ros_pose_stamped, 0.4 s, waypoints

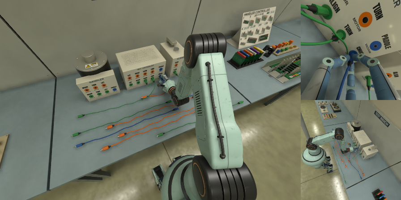R 584 -131 50, 97 0 -24, 12 -87 49, 9, tips 0 -11 146, 11 6 147, -11 7 146. Base. Head -22 55. Camera 39 183 669, 53 -22 -82, -38 -93 0
pose: {position: {x: 0.5835, y: -0.1309, z: 0.0500}, orientation: {x: 0.760, y: 0.205, z: 0.596, w: 0.159}}
gripper: {position: 0.0085}
thumb: {thumb_x: 0.0000, thumb_y: -0.0113, thumb_z: 0.1465}
index: {index_x: 0.0108, index_y: 0.0062, index_z: 0.1468}
middle: {middle_x: -0.0112, middle_y: 0.0066, middle_z: 0.1460}
base: {forward: 0.0000, left: 0.0000, turn_left: 0.000}
head: {pan: -0.385, tilt: 0.961}

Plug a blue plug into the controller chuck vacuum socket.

pose: {position: {x: 0.5884, y: -0.1313, z: 0.0506}, orientation: {x: 0.761, y: 0.205, z: 0.595, w: 0.159}}
gripper: {position: 0.0000}
thumb: {thumb_x: 0.0000, thumb_y: 0.0040, thumb_z: 0.1371}
index: {index_x: -0.0096, index_y: -0.0061, index_z: 0.1325}
middle: {middle_x: 0.0079, middle_y: -0.0045, middle_z: 0.1329}
